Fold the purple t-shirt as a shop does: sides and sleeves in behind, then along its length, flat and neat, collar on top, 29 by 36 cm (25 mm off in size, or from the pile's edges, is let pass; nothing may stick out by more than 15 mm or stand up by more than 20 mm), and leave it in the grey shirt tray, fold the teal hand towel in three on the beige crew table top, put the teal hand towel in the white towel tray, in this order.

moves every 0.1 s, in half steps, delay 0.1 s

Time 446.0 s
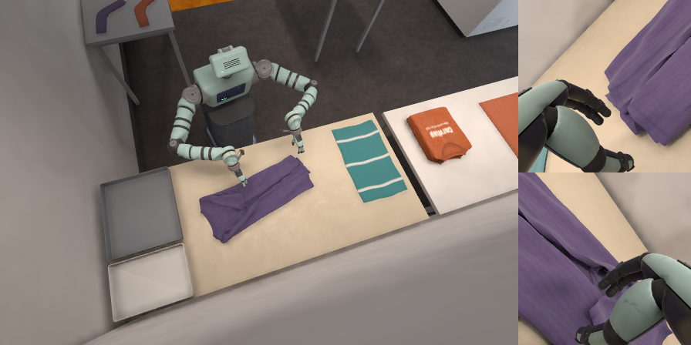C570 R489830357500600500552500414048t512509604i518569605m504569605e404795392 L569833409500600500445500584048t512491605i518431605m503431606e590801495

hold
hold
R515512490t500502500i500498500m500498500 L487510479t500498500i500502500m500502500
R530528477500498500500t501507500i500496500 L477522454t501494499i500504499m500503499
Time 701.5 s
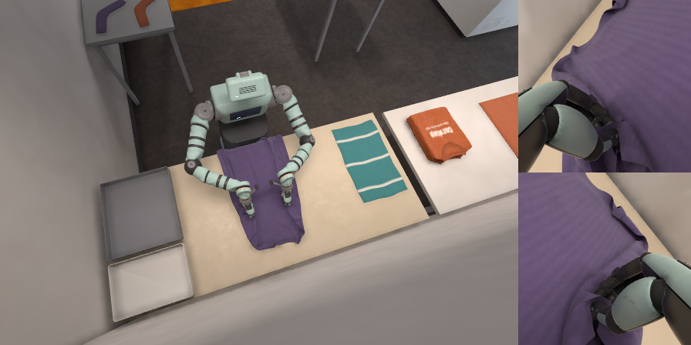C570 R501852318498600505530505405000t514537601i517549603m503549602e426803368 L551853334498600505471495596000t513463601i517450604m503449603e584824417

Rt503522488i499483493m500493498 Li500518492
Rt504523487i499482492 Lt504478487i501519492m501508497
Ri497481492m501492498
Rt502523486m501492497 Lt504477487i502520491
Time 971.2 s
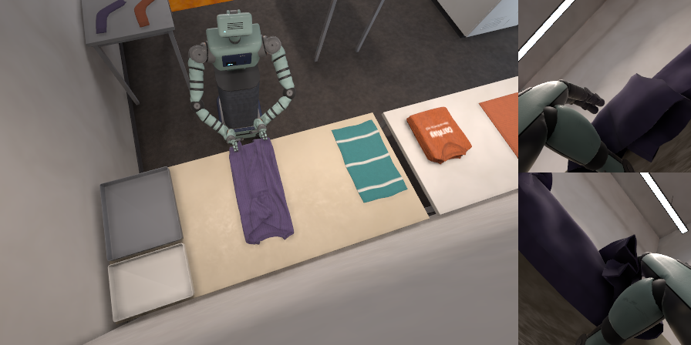C570 R478865415527509404502400492080t512490603i517588605m503589605e413845492 L523858431521509403498600509080t513510603i518411604m504410605e564839515

Ri501503499
Ri500502499
hold
hold
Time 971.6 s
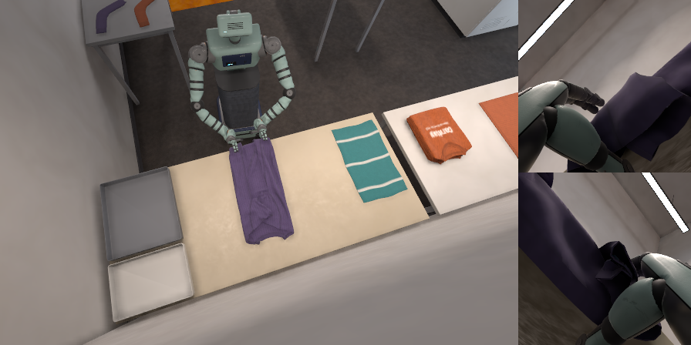C570 R478865415526509404502400491080t512490603i518590604m503589605e413845492 L523858431521509403498600509080t513510603i518411604m504410605e564839515

Ri500499500
hold
Ri500499501
hold
hold
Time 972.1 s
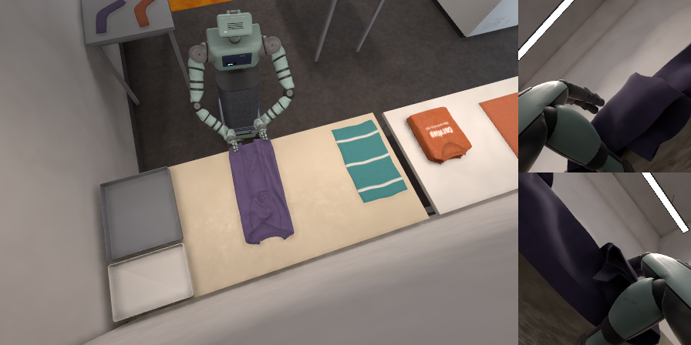C570 R478865415526509404502400491080t512490603i518590604m503589605e413845492 L523858431521509403498600509080t513510603i518411604m504410605e564839515

hold
R500492503 L500492503
R500488503 L500488503
R500486503 L500488503
R498486504 L500488503
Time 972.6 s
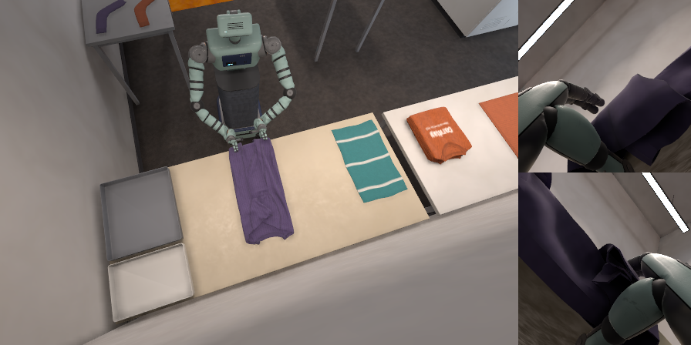C570 R478864415526509404502400491080t512490603i518589604m503589605e412845492 L523857431521509403498600509080t513510603i518411604m504410605e565839515

R498486504 L498490504
R500488506i500499500 L498492504t500499501i500501501m500502500
R498488507 L500494506
R497490508i500497501 L498496507t500498501i500503501m500503500
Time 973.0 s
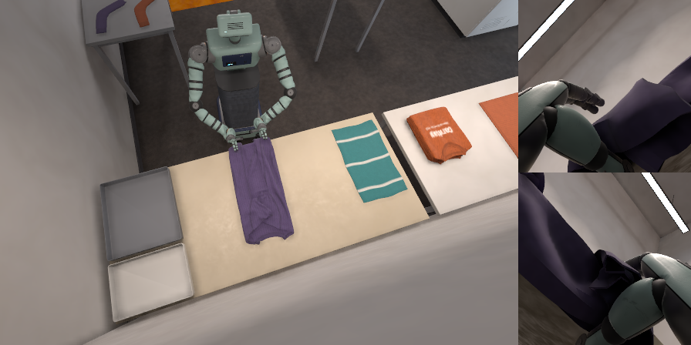C570 R478862416526509404502400491080t512490603i518588604m503589605e410844491 L523856432521509403498600509080t513509604i518411604m504412605e566838515

R496492511t500501500i500500501m500499500 L498496510
R498492513t500502500i500499500m500498500 L498496510t500498501i500502500m500502500
R496492514 L498498510t500492502i500501500
R496492514t500502501i500499500m500498500 L498498510t500499500i500498499m500502500
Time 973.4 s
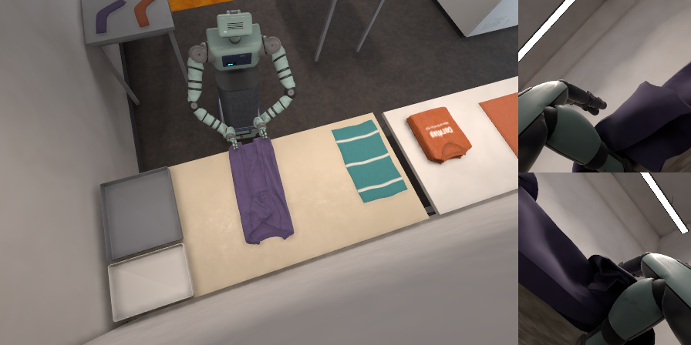C570 R477861418526509404503400491080t513491603i518585606m503588605e407844492 L522856434521509403498600509077t513506605i517418606m504414605e566839516

R496492514m500498500 L498496510t500496501i500498500m500502500
R495490515t500503501i500501499m500497500 L498496510t500486502i500505501m500506500
R496490517t500506501m500499500 L498498510t500497500i500500499m500504500
R496490517t500512502i500499500m500497500 L498496510t500500499m500505500
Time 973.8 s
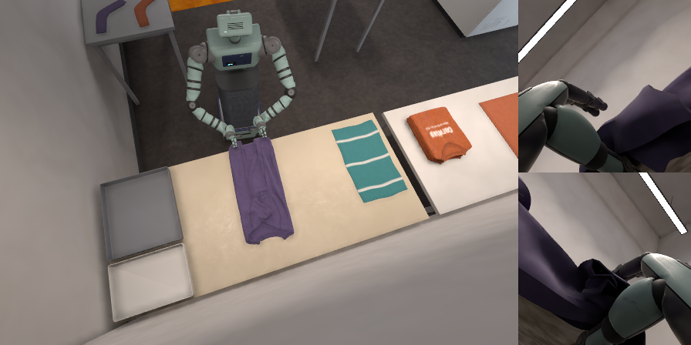C570 R476859420526509404503400491077t513494604i518582606m503585605e404844492 L521856435521509403498600509066t513498606i517420607m504418605e567839517

R495490515t500501500i500501499 L498496507t500504498i500499498
R496490514t500507501i500501500m500496500 L500496506t500500499i500502499m500505500
R496490511503500500500t500497499i500506498 L498494504504500502500t500497500i500504500
R497488508507500502500t500501499i500501498m500495500 L498492504507500502500t500496500m500502500
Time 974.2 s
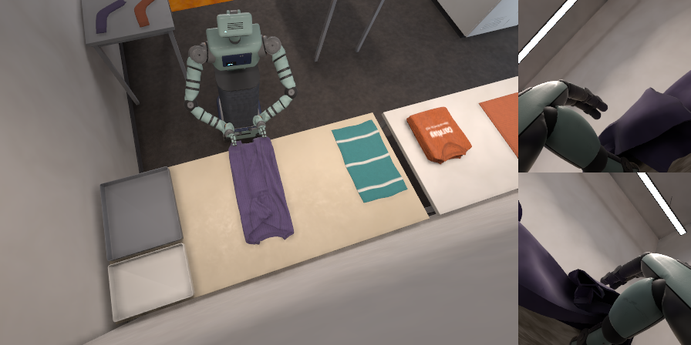C570 R476858423526510404503401490067t513501606i517580607m503582605e401844493 L521856437521511403498599510064t513499605i517422605m504423605e567839517

R499486508510500502500i500497498 L500492503510500502500t500484500i500511501m500505500
R499486508510500502500t500502499i500494498m500495500e488484492 L500490503510500502500t500497500i500504500
R498486507510500502500t500504500i500498499m500495500 L500490503510500502500t500497500i500503500m500505500e506484492
R498488507508500503500t500505500i500495500m500495500 L500492503510500502500t500498499i500502499m500505500
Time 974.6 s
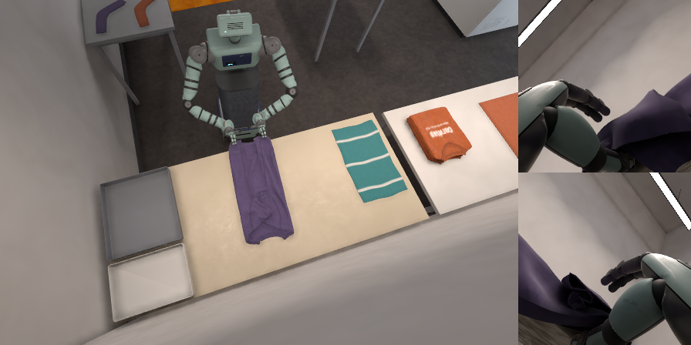C570 R475856425526519405505402482061t513502604i517576605m503576605e398841492 L521854437521518404496598518051t513492605i517428606m504428605e570837516

R498488507504500502500t500506500i500494500m500495500 Lt500498500m500505500
R498488507i500494500m500495500 Lt500497500i500504500m500505500
R498488507t500505500i500494500m500495500 L500496503t500496500i500505500m500505500
R498490507t500507500i500494500m500495500 L498494504i500505500m500505500
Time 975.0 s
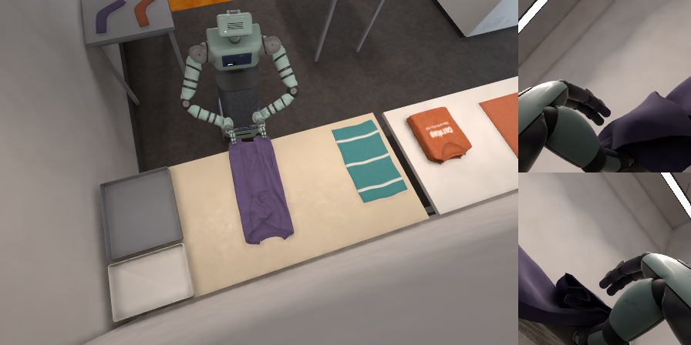C570 R475854426526521406505402480051t513507604i517570605m503571605e396840492 L521854437520521404495598520044t513489605i517432605m504433605e570836516

R498492507500500500500t500505500m500495500 L500494506t500496500i500505500m500505500
Rt500506500i500495500m500495500 Lt500496500i500505500m500505500
R500496503i500495500m500495500 L500498503t500496500i500505500m500505500
R500498503t500506500i500493500m500493500 L500500503t500496500i500505500m500505500
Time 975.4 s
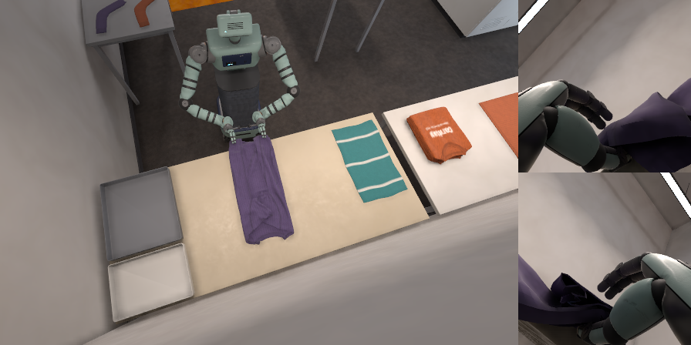C570 R475853427526521406505402480036t513514604i517563605m504564605e395840492 L521854438520521404495598520031t513484605i517439605m504440605e570836516

R500500506t500506500i500496500m500495500 L498500504t500495500i500505500m500505500
R500502506t500506500i500496500m500495500 L498500504t500493500i500505500m500505500
R500504503t500506500i500496500m500495500 L501502504t500495500i500505500m500505500
R500504503t500506500i501494500m500495500 L501502504t500495500i500505500m500505500
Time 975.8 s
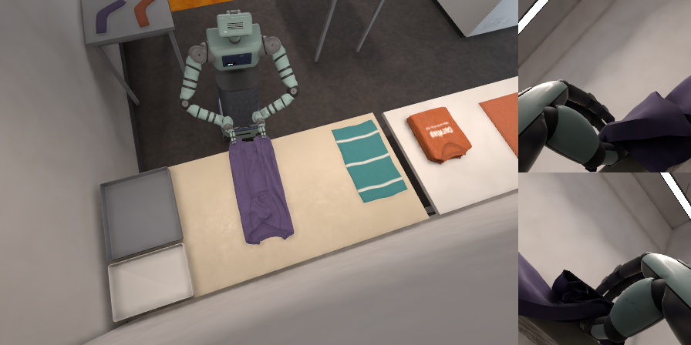C570 R474855427526521406505402480024t513521605i517557605m504557605e395840492 L521855438520521404495598520019t513477605i517445605m504447605e570837517

R500502503i501496500m500495500 L500502503t499495500i500505500m500505500
R500502503t500504500i500496500m500495500 L500502503t499495500i500505500m500505500
R500502503t500504500i500496500m500495500 L500502503t500494500i500505500m500505500
Rt500505500i500496500m500495500 Lt500494500i500505500m500505500
